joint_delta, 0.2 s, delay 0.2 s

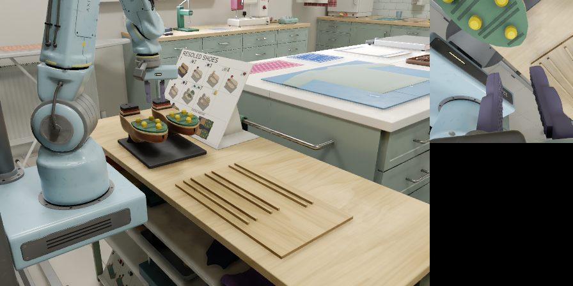R joints 35 10 66 138 -26 46 -31, 330 126 969, 0 -1 -100, 87 -50 0, 26. Torso joints 480. Base. Camera -160 -842 1258, 55 75 -37, 80 -59 -1

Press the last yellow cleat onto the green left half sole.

R611351522525702535240500 B500500500
